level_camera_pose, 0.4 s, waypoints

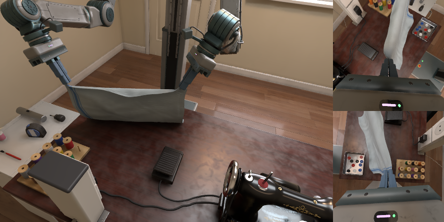R -311 361 526, 38 90 -20, -21 -13 -97, 2. L 75 361 523, -45 88 -15, -17 9 98, 2. Camera 597, 4 68 74, 100 -5 0
R422590381538590480479487403002 L519590381455588485483509598002

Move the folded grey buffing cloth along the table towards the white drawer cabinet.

R423618352525583450501449414000 L519618351454585474509534594000
